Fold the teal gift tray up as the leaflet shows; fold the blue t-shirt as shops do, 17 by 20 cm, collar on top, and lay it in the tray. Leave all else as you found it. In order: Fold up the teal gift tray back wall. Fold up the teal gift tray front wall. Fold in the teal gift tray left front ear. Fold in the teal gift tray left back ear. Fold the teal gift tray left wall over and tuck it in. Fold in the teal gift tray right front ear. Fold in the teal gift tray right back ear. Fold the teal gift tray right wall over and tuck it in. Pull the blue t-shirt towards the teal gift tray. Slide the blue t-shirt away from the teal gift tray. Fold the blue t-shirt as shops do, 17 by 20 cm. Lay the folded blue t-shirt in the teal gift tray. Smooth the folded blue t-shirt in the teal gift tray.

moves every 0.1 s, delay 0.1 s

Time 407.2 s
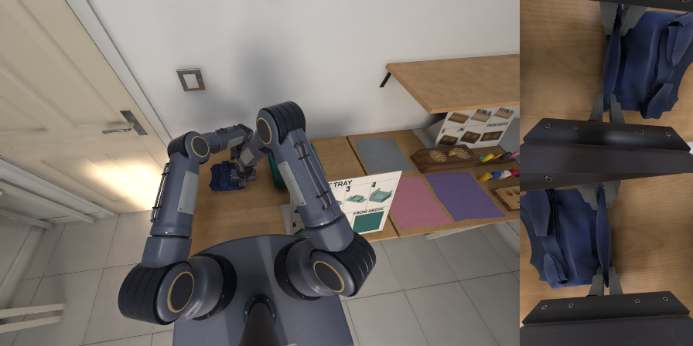C558 R479700356484598509598514513008e514572325 L476700385486599495402486487010e451600330 E492558

hold
R500501498
hold
hold
R500500499
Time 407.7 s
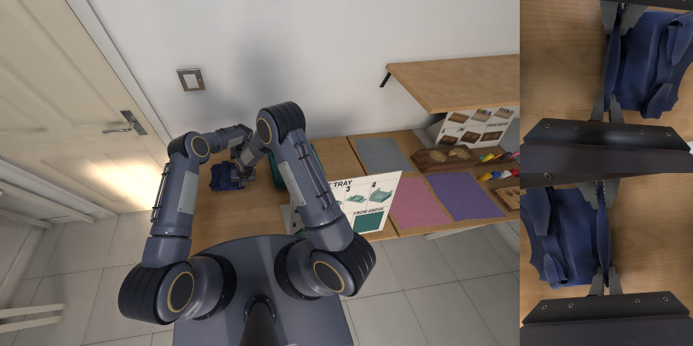C558 R479700356484598509598514513008e514572325 L476700385486599495402486487008e451600330 E492558

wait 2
R500497498500500499500 L500498499500500499500
R500493498 L500495499
R500491498500500499500 L500493499500500499500
R502489498500500498500 L501490499500500498500
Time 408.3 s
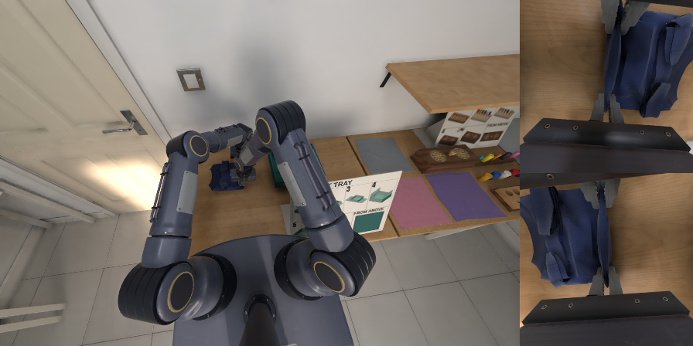C558 R479698356485598509598513513008e513571324 L476698385487599495402487487008e451599329 E492558

R503482499500500497500 L502482500501500497500
R503474500501500496500 L503474500501500496500
R504471499501500495500 L504469499501500496500
R505470499501500495500 L504468498500500496500
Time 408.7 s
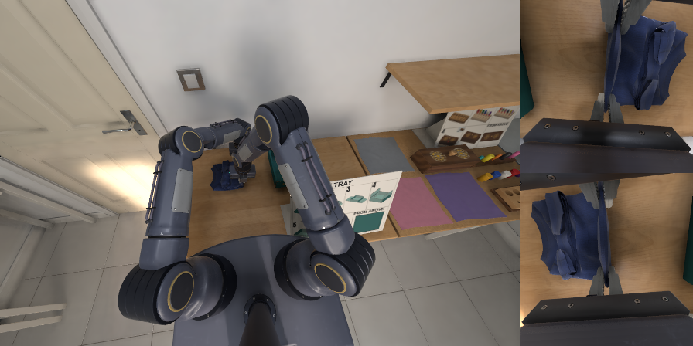C558 R481688356490599510599508513008e513563318 L478689385492600496401492487007e447592328 E492558

R505469500501500496500 L505467499501500496500
R504466500501500497500 L505465501501500497500
R504465500501501497500 L505465501501500497500
R504464501502501497500 L505464502e494487494
